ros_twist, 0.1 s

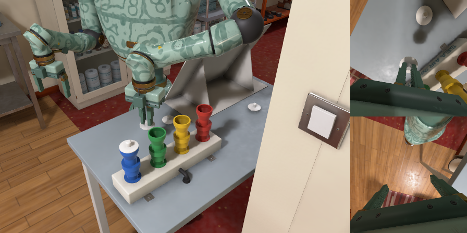R 332 -250 84, 0 0 -100, 0 100 0, 110. L 393 158 96, 1 0 -100, 3 100 0, 13. Base. Camera 1072 511 675, -75 -28 -60, -35 94 -1

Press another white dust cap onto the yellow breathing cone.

right_twist: {linear: {x: 0.000, y: 0.000, z: 0.000}, angular: {x: 0.00, y: 0.00, z: 0.00}}
right_gripper: {position: 0.110}
left_twist: {linear: {x: 0.025, y: 0.079, z: 0.183}, angular: {x: 0.00, y: 0.00, z: 0.00}}
left_gripper: {position: 0.007}
cmd_vel: {linear: {x: 0.000, y: 0.000}, angular: {z: 0.00}}
